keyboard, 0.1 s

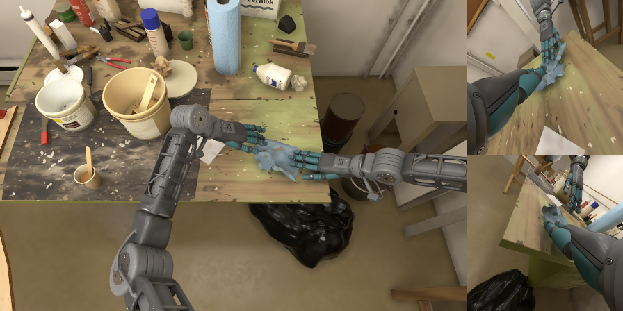R 247 825 345, -11 98 14, -92 -15 36, 36, tips 55 104 74, 27 150 89, 4 160 92, -18 149 93. L -24 751 410, -2 100 10, -98 0 -19, 22, tips 56 -104 74, 27 -142 99, 4 -140 114, -17 -145 97. Base. Camera 1587, -3 89 46, 100 4 0

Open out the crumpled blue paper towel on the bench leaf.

R> x15 index 0 -3 3 middle 0 -1 2 ring -1 -1 1 L> q1 z6 middle 0 -1 -1
